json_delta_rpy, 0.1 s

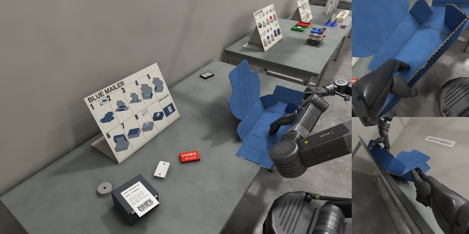R 323 -301 788, 43 47 -77, 52 57 63, 0, tips 56 103 74, 26 141 100, 5 40 64, -10 38 59, -24 37 54. L 310 55 807, -18 4 -98, -97 18 18, 74, tips 18 -16 127, 21 -104 125, 3 -107 124, -13 -107 122, -28 -104 102. Base. Camera 198 1049 1550, 48 -64 -60, -79 -61 1

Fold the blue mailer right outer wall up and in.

{"right": {"position": {"x": 3.3, "y": 1.7, "z": 4.8}, "rotation": {"roll": -0.4, "pitch": 0.2, "yaw": 2.4}}, "left": {"grip": 0.75}}
